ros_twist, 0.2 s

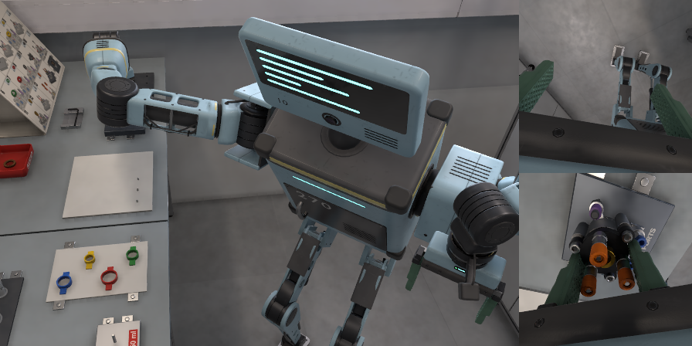R 34 -772 79, -1 0 -100, -94 33 1, 49. L 319 292 244, 0 0 -100, 0 -100 0, 110. Base. Camera 909 260 951, -65 -38 -66, -53 85 3

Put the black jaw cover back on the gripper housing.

right_twist: {linear: {x: -0.002, y: -0.002, z: -0.028}, angular: {x: 0.00, y: 0.00, z: 0.00}}
right_gripper: {position: 0.040}
left_twist: {linear: {x: 0.000, y: 0.000, z: 0.000}, angular: {x: 0.00, y: 0.00, z: 0.00}}
left_gripper: {position: 0.110}
cmd_vel: {linear: {x: 0.000, y: 0.000}, angular: {z: 0.00}}
